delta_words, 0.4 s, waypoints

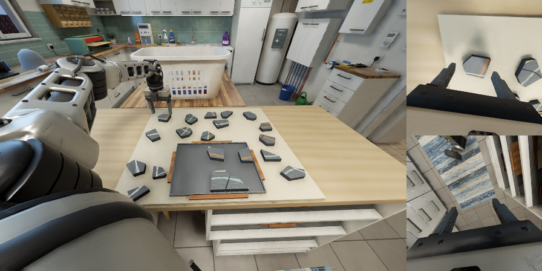R 422 299 -98, 0 100 0, 15 0 99, 80. L -213 355 611, 0 100 0, 99 -1 -17, 82. Base. Head 38 40. Camera 411, 0 64 77, 100 0 0

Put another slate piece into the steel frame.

R right 0 L right 3 down 17 tipaway 0 B500500500 E500500
